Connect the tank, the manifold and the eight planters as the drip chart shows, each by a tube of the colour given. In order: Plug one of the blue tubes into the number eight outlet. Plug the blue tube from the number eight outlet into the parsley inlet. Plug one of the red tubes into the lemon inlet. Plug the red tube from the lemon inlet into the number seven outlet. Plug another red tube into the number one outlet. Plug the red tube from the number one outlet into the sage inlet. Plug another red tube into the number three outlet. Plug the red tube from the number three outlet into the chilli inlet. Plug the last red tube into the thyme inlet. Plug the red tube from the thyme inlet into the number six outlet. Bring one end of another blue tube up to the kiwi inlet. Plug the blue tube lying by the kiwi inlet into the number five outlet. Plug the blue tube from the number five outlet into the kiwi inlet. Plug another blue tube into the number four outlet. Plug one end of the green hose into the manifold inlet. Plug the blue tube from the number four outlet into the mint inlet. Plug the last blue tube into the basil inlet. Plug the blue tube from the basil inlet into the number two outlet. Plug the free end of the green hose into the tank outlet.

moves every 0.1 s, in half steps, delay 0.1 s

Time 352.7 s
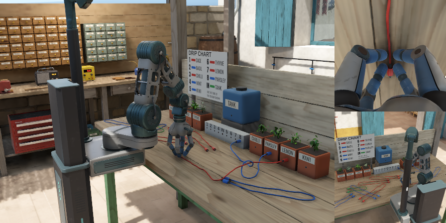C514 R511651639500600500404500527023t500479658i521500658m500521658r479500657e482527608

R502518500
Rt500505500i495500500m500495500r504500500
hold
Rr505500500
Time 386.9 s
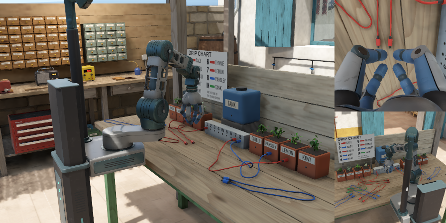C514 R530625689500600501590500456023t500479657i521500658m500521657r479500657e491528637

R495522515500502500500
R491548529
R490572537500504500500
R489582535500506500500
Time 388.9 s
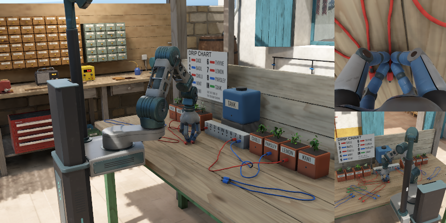C514 R527653698500600501588500452010t500486657i514500658m500515657r485500657e500536656

Rt500505500i494500500m500495500r505500500
Rt500506499i493500499m500494499r506500499
Rt500502499i492500499m500492499r507500499
R500516498i493500498m500497498r508500498
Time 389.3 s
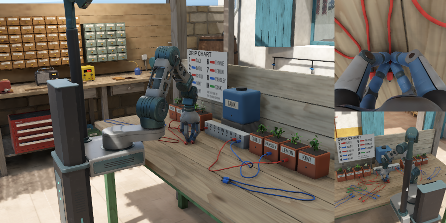C514 R527653698501600501588500452007t500488659i513500659m500514659r486500659e499536656

R500506496t500506498i493500497m500494497r506500497
R500494496t500508497i491500495m500491495r508500495
R500480496m500491496
R498468498i491500495r508500496e492492481
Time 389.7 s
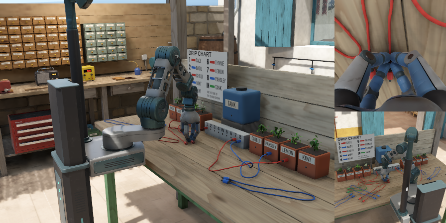C514 R527652698500600500588500452006t500489659i512500660m500513659r486500659e499536655

R498462500e490490479
R500462502e490490481
R500476502
hold
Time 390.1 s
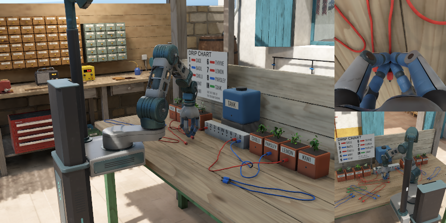C514 R527645698500600500588500452005t500489659i512500659m500513659r487500659e497533651

hold
R500500500
hold
R502494500500492500500t500507496i490500495m500490495r509500495
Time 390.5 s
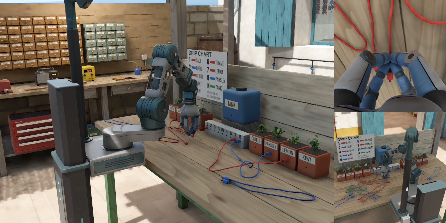C514 R527644698500600500588500452005t500489659i512500659m500513659r487500659e497533651

R508480499500472500500
R512466499500450500500
R516462498498430500500r509500496
R520470498498418500500t500507497
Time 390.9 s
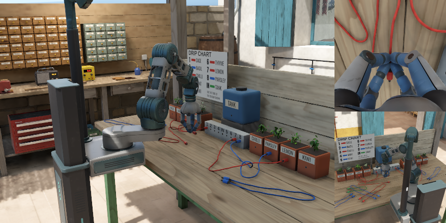C514 R528639698500600500597500477004t500489658i512500659m500513659r487500658e496532649

R526488496498414500500
R528504495500412498500
R526516498500410498500
R524522502500410498500
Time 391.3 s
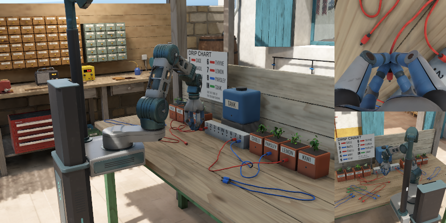C514 R534637697501600500592499540004t500489659i512500659m500513659r487500659e498533647

R525526506500412500500
R527526509500414500500
R533524513500418498500
R538520514500432498500
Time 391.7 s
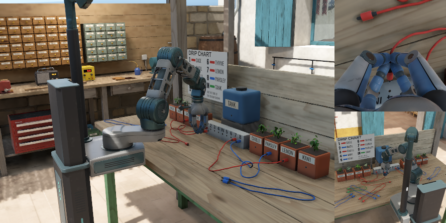C514 R539642699501600500549499587004t500490659i512500659m500513659r487500659e502537650

R538514516500464498500
R530508515
R515502509502498500500
hold
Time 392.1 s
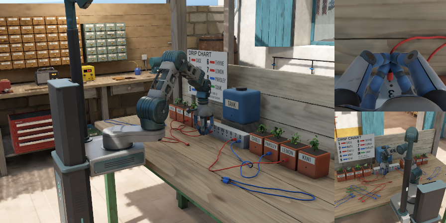C514 R546645702501600500528499596004t500490659i512500659m500513659r487500659e507541654

hold
hold
R509500505496498502500
R515500511495494507500
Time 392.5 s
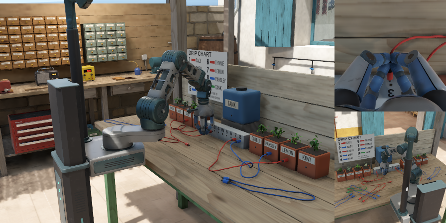C514 R547645702501600501527499596004t500490659i512500659m500513659r487500659e507541654

R515500511497494506500
R513500507
R509500505
R509500507
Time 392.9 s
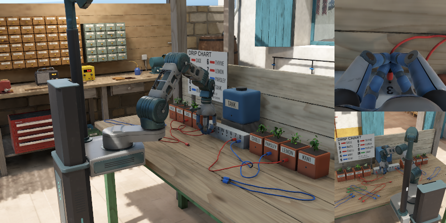C514 R550645704498600499524502597004t500490659i511500659m500513659r487500659e510544657

R506502503
hold
hold
hold
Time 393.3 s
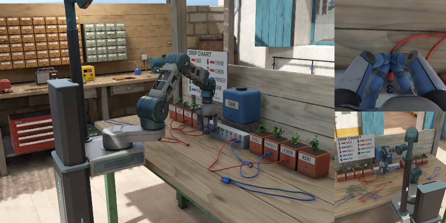C514 R550645705498600499524502597004t500490659i511500659m500513659r487500658e511544658

R502496504502500496500t500508496i488500494m500488494r511500495
R503496506503500494500t500511494i484500491m500484491r515500492
R507498505505500491500t500512494i482500490m500483491r516500491
R511500505505500491500
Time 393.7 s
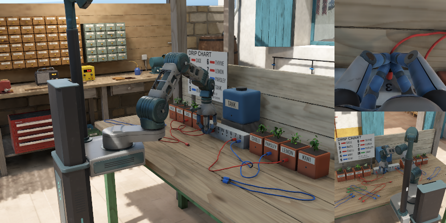C514 R551645705500600500524500597003t500490658i511500659m500512659r488500658e510544658

R515498507505500491500r516500491
R517498508505500491500t500511494m500483491
R519500510
R517502508
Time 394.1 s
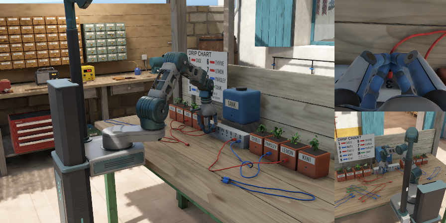C514 R552645706505600503523496597002t500490658i511500659m500512658r488500658e509543657

R515500509
hold
hold
R504498504t500517490i474500483m500474484r525500484
R496498498t500521487i468500478m500469479r530500479
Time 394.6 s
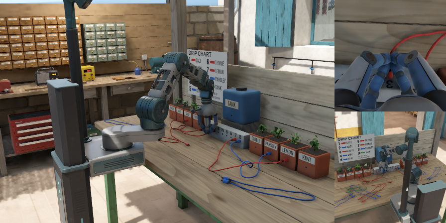C514 R553645706505600502523496597002t500491658i511500659m500512658r488500658e509544657

R496498498t500513491i478500485m500478485r522500486
Rt500499496i496500494m500495494r505500494
Rt500489500i509500499m500508499r492500499
Rt500488501i511500500m500510500r491500500
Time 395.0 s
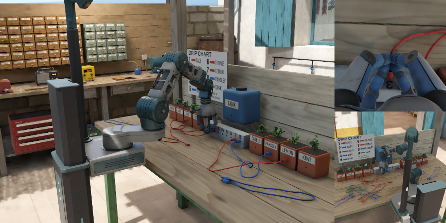C514 R552645706506600503524495597002t500491657i510500658m500512658r488500658e508542656

Rt500489502i512500501m500510501r490500501
Rt500496501i507500501m500505501r495500501
Ri502500500m500501500
R498496498t500501500i499500500r501500500
